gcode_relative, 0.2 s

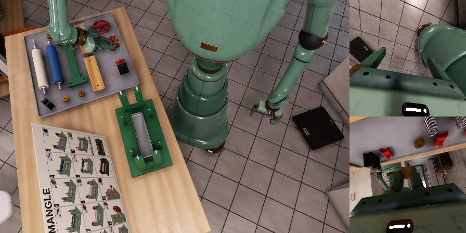R 132 -428 946, -52 57 -64, -74 -67 0, 23. L 75 343 622, 1 0 -100, 0 -100 0, 110. Base. Camera 721 73 1765, -39 -13 -91, -33 94 1

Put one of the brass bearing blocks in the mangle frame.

T1 G91 G1 X6.4 Y5.8 Z14.2 A0.0 B0.0 C0.0 S0.5
